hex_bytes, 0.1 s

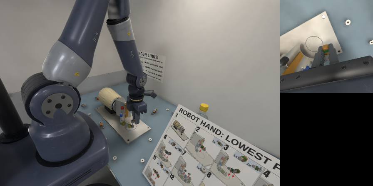R -8 414 505, 0 100 1, 53 1 -85, 15. Base. Camera 500, 1 46 89, 100 -3 0

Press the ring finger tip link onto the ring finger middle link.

8067F9813800800800FFF800800800
